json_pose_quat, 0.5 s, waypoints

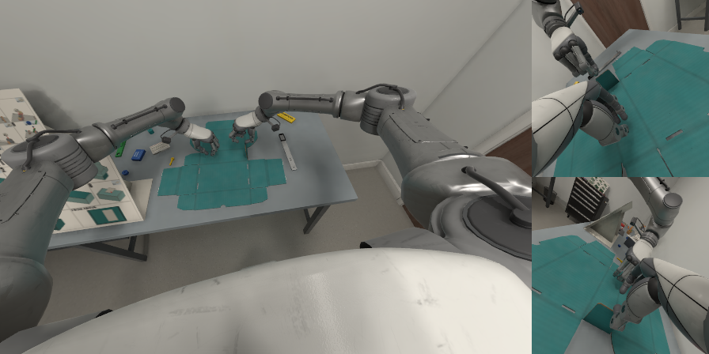R 682 -42 91, 3 21 -98, 14 97 21, 12, tips 16 30 122, 18 71 124, 7 47 80, -11 43 71. L 699 112 44, 0 1 -100, 13 99 1, 8, tips 17 -40 133, 25 -63 135, 6 -65 134, -11 -67 131. Base. Head -13 58. Camera 128 -16 680, 51 -12 -85, -23 -97 0
{"right": {"position": [0.682, -0.042, 0.091], "rotation": [0.009, 0.069, 0.992, 0.104], "gripper": 0.012, "thumb": [0.016, 0.030, 0.122], "index": [0.018, 0.071, 0.124], "middle": [0.007, 0.047, 0.080], "ring": [-0.011, 0.043, 0.071]}, "left": {"position": [0.699, 0.112, 0.044], "rotation": [0.001, -0.067, -0.998, -0.003], "gripper": 0.008, "thumb": [0.017, -0.040, 0.133], "index": [0.025, -0.063, 0.135], "middle": [0.006, -0.065, 0.134], "ring": [-0.011, -0.067, 0.131]}, "base": [0.000, 0.000, 0.000], "head": [-0.234, 1.008]}

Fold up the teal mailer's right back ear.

{"right": {"position": [0.679, -0.043, 0.094], "rotation": [0.006, 0.068, 0.992, 0.104], "gripper": 0.014, "thumb": [0.016, 0.029, 0.122], "index": [0.017, 0.072, 0.123]}, "left": {"position": [0.696, 0.112, 0.049], "rotation": [0.002, -0.066, -0.998, -0.001], "gripper": 0.016, "thumb": [0.016, -0.034, 0.134], "index": [0.025, -0.067, 0.135], "middle": [0.006, -0.066, 0.135]}}
